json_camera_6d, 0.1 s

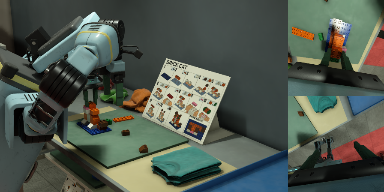R -98 1 1514, 2 95 31, 38 28 -88, 110. L -234 31 2118, 2 95 32, -85 18 -50, 31. Base. Camera 1613, -1 -95 -31
{"right": {"position": [-0.098, 0.001, 1.514], "rotation": [0.925, -0.133, 0.357, 0.380, 0.285, -0.880], "gripper": 0.110}, "left": {"position": [-0.234, 0.031, 2.118], "rotation": [0.533, 0.261, -0.805, -0.846, 0.184, -0.501], "gripper": 0.031}, "base": [0.000, 0.000, 0.000]}

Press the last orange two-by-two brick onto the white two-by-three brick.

{"right": {"position": [-0.097, 0.000, 1.514], "rotation": [0.925, -0.133, 0.357, 0.380, 0.285, -0.880], "gripper": 0.110}, "left": {"position": [-0.234, 0.033, 2.117], "rotation": [0.533, 0.257, -0.806, -0.846, 0.182, -0.502], "gripper": 0.045}, "base": [0.000, 0.000, 0.000]}
